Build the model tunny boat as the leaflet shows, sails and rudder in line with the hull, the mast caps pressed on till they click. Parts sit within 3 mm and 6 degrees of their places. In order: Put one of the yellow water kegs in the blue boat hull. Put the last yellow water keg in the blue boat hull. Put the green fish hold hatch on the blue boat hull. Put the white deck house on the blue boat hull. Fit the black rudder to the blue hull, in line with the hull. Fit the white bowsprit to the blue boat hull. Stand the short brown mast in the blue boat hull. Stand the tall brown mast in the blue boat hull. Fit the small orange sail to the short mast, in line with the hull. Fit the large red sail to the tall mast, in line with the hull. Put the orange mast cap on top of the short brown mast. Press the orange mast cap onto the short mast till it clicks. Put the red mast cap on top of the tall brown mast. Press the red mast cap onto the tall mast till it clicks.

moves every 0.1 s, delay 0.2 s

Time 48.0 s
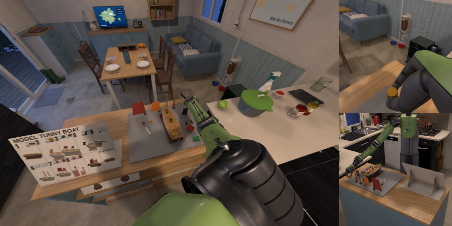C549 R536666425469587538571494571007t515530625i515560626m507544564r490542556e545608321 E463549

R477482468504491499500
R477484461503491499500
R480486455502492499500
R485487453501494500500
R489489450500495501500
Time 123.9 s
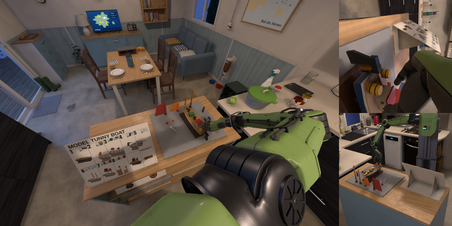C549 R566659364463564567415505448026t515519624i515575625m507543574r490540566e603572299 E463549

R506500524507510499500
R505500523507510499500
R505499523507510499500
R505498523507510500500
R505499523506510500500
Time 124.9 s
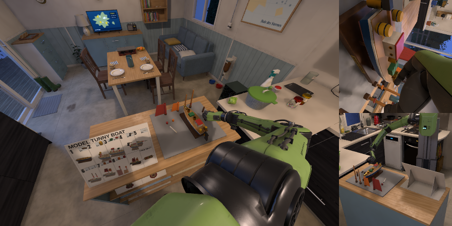C549 R572658389492546588403515483026t515519624i515575625m507543574r490540566e600585296 E463549

R503501519504511501500
R503501519504511501500
R502501519504511501500
R501502518503511501500
R500503517502511502500
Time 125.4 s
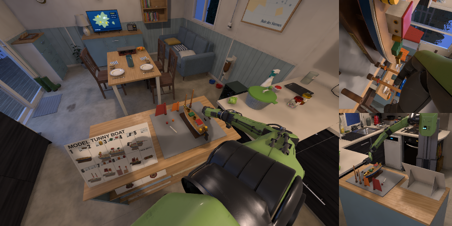C549 R575658399509540591401514504026t515519624i515575625m507543574r490540566e595593296 E463549

R500504517502512502500
R498504517501511502500
R496504517501511502500
R494505516500511503500
R492505515499511503500
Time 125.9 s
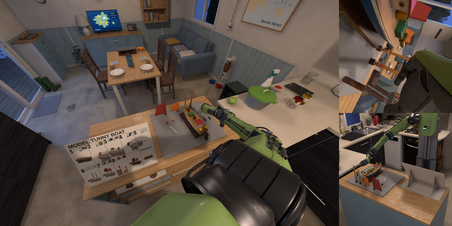C549 R576660408526537589403511524026t515519624i515575625m507543574r490540566e588601299 E463549

R491505515499511504500
R489505515499511504500
R487507515498511504500
R484507515497510504500
R479506514497510504500
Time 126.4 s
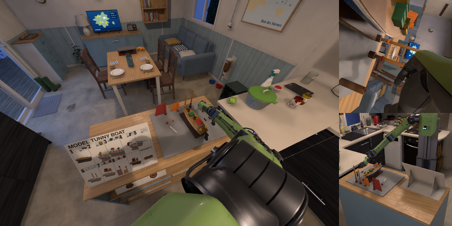C549 R572663415541540582409505542026t515519624i515575625m507543574r490540566e578607303 E463549

R474504514496509505500
R471503514495509505500
R469503513495508505500
R469502512495507505500
R469502510495506505500
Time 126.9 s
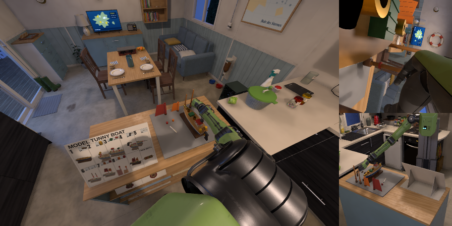C549 R561666423550549571418501557026t515519624i515575625m507543574r490540566e563612310 E463549

R468500509495505505500
R468500507495504505500
R469497505495504505500
R470497504495503504500
R472497507496502503500i500506501
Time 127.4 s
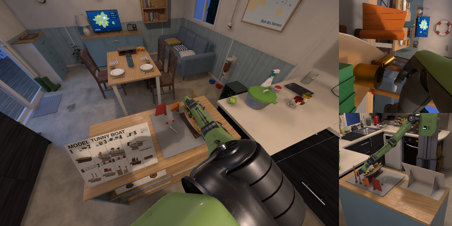C549 R545667428552560561424500565026t515519624i515575625m507543574r490540566e548611317 E463549

R478500510497501502500i499509501
R487502511498501502500i499514502
R498505507i500503500
R503504503i500499500
R503503500500500500500
